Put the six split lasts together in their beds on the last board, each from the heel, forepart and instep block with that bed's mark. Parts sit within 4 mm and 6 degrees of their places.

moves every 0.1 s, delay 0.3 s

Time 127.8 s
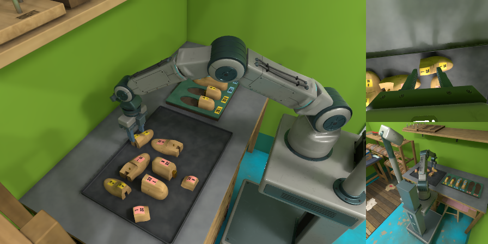C545 R456692416498600498552503585049e530587395

R508502512
R507502510
R504503507
R501505504
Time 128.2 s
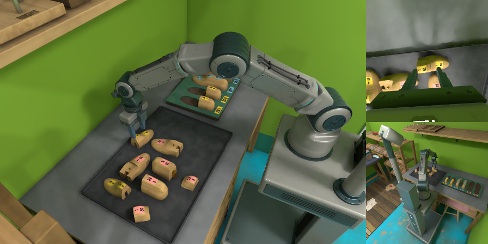C545 R458690419498600498552503585049e532585396

R501507501
R500506500
R500506500
R500506500
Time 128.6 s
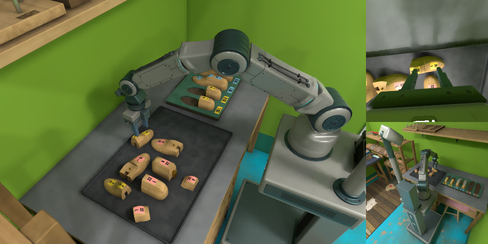C545 R460692422498600498552503585049e532584398

hold
hold
R500500500501502499500
R500494500501505499500
